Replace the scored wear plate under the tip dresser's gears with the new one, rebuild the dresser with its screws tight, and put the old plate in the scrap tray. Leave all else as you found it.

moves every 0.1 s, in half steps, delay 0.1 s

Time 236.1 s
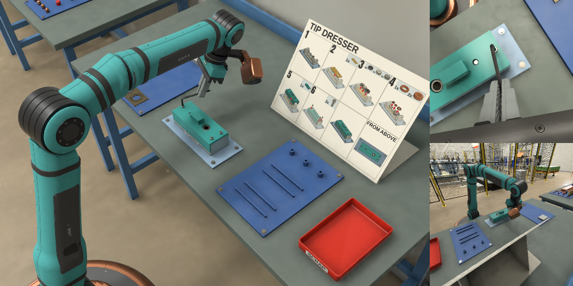C546 R474731526461591489468498595004

hold
hold
R498500495494490498500
R494500506494478498500
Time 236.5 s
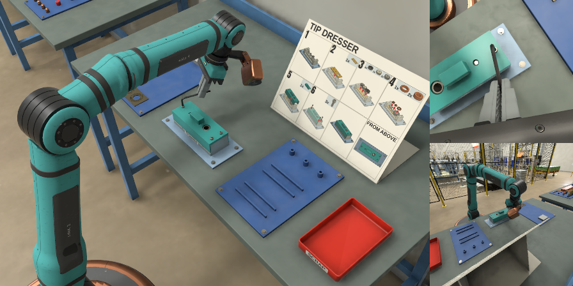C546 R474731526461591489469498595004

R492500512494472498500
R491498514498470499500
R494496511498478499500
R496492505
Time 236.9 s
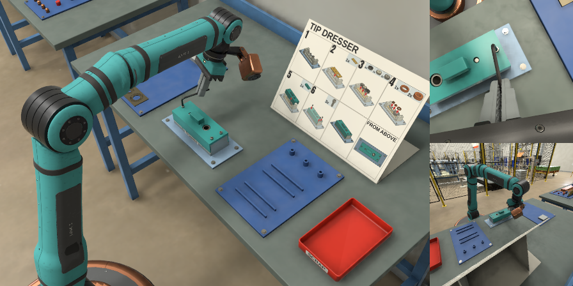C546 R473731527463591482457500590004

R497488501500494500500
R498484499
R498480499
R498476499500498500500
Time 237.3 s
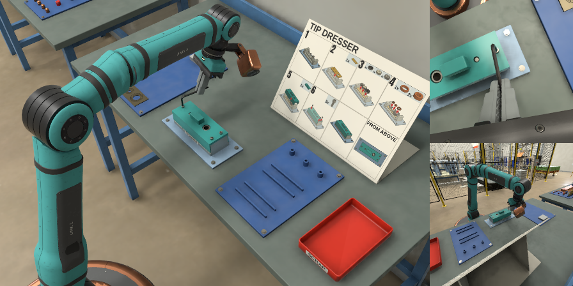C546 R473730528464591481453500588004

R500468500500482500500
R503464499500460500500
R506470496500428500500
R507482492500400500500
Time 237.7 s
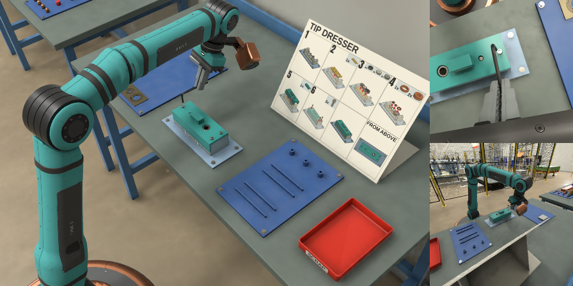C546 R473725528467591477443500582004

R503490484498380499500
R497494478498372499500
R493496466498370499500
R491496454500368500500
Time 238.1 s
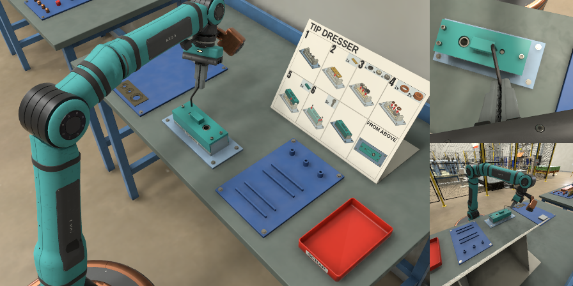C546 R474724526487591461405500532004

R491496442500368500500
R493496430500368500500
R497496418500368500500
R502496410500368500500
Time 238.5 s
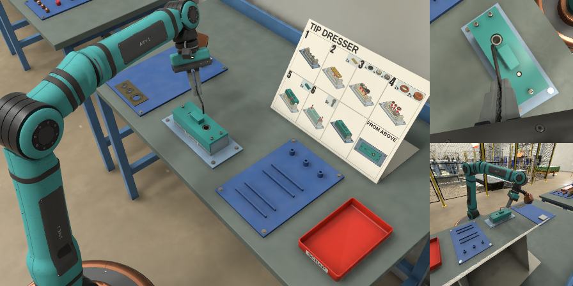C546 R473724517516591462408500462004

R510496400500368500500
R515500397501374498500
R515514414501398498500
R513528439499430497500
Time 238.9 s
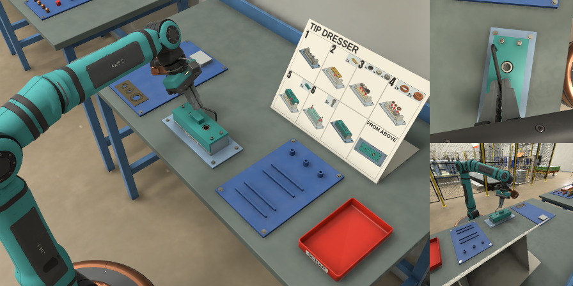C546 R474724501536591482455500411004

R507526467498462499500
hold
R500504494500494500500
hold
